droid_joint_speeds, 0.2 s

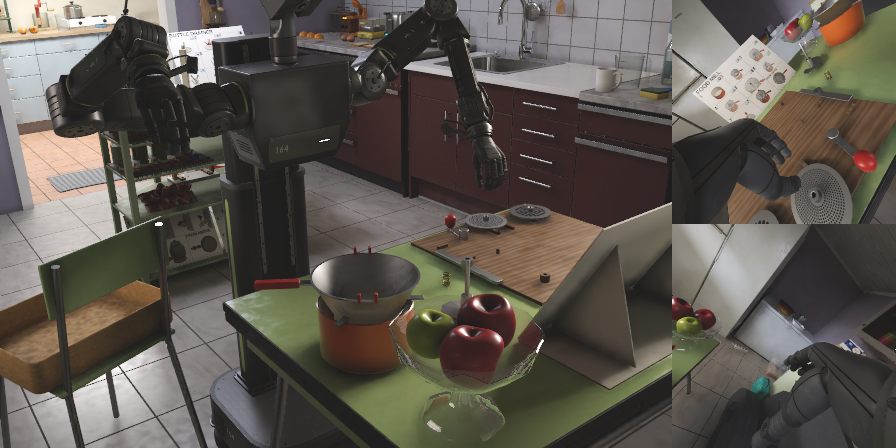R joints 142 79 -112 98 79 -71 28, 522 -460 405, 25 -4 -97, 95 -17 26, 81, tips 13 -10 103, 18 89 104, 3 89 105, -11 90 102, -24 88 86. L joints 17 122 -55 135 61 -5 35, 339 375 118, 4 -5 -100, -95 30 -5, 24, tips 12 -21 104, 18 -58 105, 4 -57 106, -11 -58 102, -23 -60 92. Torso joints 655. Camera 1502 -818 671, -78 51 -37, 56 83 -4

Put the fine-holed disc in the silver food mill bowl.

[0.00, 0.00, 0.00, -0.01, 0.00, 0.01, 0.00, 0.00, 0.000, 0.000, 0.000, 0.000, 0.000, 0.000, 0.000, 0.000, 0.000, 0.000, 0.000, 0.000, 0.000, 0.000, 0.000, 0.34, -0.33, -0.40, -0.12, -0.35, -0.25, 0.12, 0.70, 0.000, 0.000, 0.000, 0.000, 0.000, 0.000, 0.000, 0.000, 0.000, 0.000, 0.000, 0.000, 0.000, 0.000, 0.000, 0.000]
